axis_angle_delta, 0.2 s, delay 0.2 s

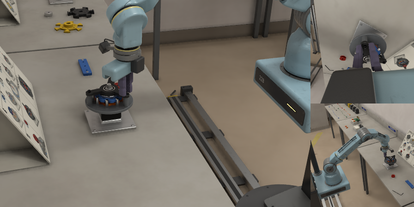R 637 66 116, 0 0 -100, 78 63 0, 15. Base. Camera 921 1213 743, -26 -83 -49, -96 29 2

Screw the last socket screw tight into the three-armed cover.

position: 0.3 -0.2 0.0; rotation: 0.00 0.00 1.00 33.9
base: 0.0 0.0 0.0
